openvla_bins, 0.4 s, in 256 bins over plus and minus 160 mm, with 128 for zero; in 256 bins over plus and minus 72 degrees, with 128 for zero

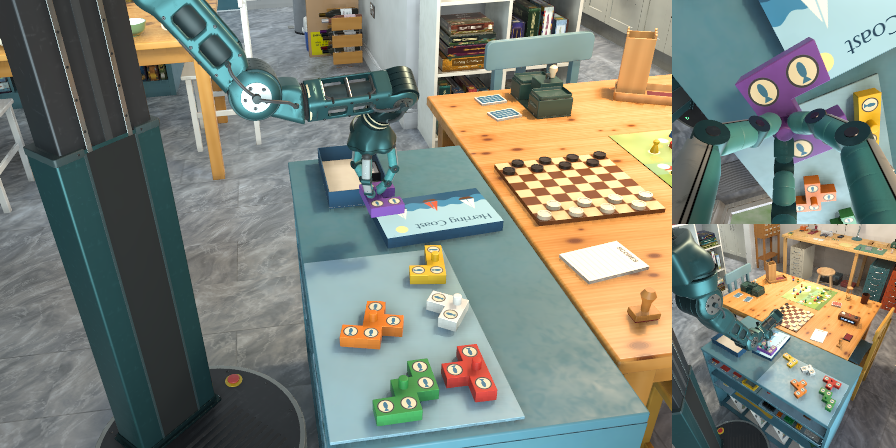R 77 -75 1318, 5 85 52, 68 35 -64, 9, tips 0 -12 151, 11 6 152, -12 7 152. Base. Camera 773, -5 -85 -52

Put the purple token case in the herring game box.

110 70 193 128 132 130 34 128 128 128 128 128 128 128 128 128 128 128 128
